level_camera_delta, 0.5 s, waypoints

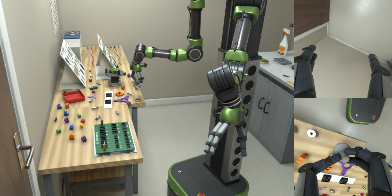R -59 767 1824, 9 99 -14, 58 -17 -80, 6, tips 0 -12 128, 12 11 130, -12 11 130. L 264 554 763, -15 88 -45, 87 33 35, 126, tips 0 75 145, 12 -74 147, -12 -74 147. Base. Camera 1654, 0 43 90, 100 -1 0

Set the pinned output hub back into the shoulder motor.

R480434523499502499494t500507496i500492495m500494496 L500500500500500500500 B500500500
